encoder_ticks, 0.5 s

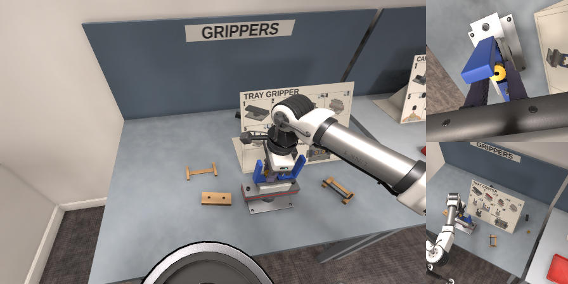R joints 98 102 -86 130 -78 86 -55, 551 -191 148, 0 0 -100, 100 -5 0, 25. Torso joints 685. Base. Camera 249 -6 625, 67 -5 -74, -7 -100 0
3158,3206,1073,3526,1158,3023,1428,25,685,0,0,2048

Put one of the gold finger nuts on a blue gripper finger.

3160,3225,1058,3526,1167,2998,1679,0,685,0,0,2048
